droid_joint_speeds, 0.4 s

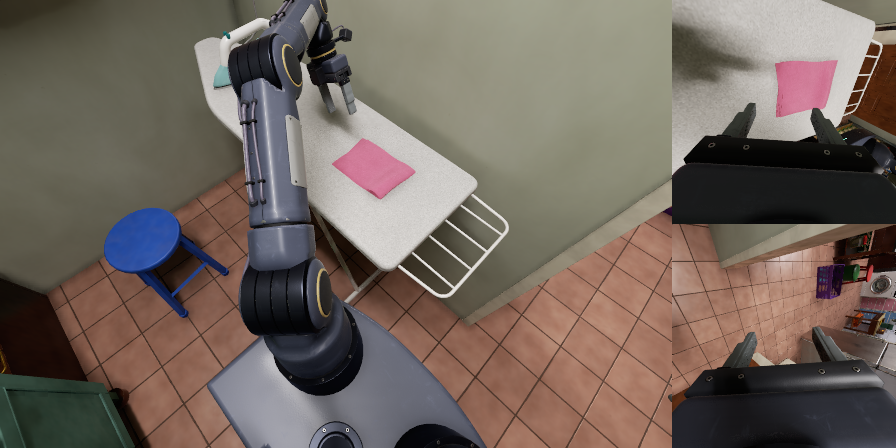R joints 17 4 -2 131 -164 1 47, 443 -316 1009, 68 0 -73, 73 0 68, 80. L joints 44 48 8 39 1 99 -39, 485 527 996, 0 -48 -88, -1 -88 48, 80. Torso joints 538. Camera 19 50 1536, 35 37 -86, 73 -69 0

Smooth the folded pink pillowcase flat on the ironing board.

done
